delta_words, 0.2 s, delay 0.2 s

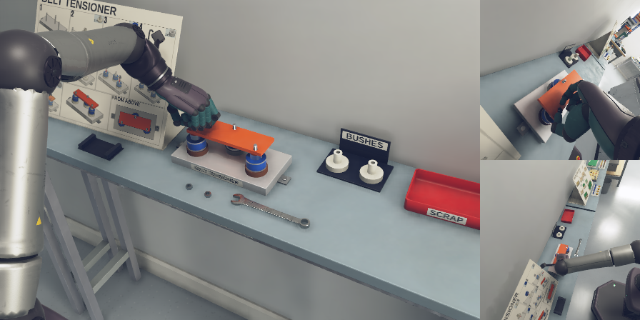R -134 680 926, -1 100 1, 98 1 -19, 9, tips 18 30 107, 18 64 108, 7 44 74, -10 40 66, -22 39 59. Base. Camera 1641, -4 64 77, 100 6 0

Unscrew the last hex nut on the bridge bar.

R left 2 down 2 tipnear 1 cw 12 close 1t500499500m500500500r500500500l500500500 B500500500
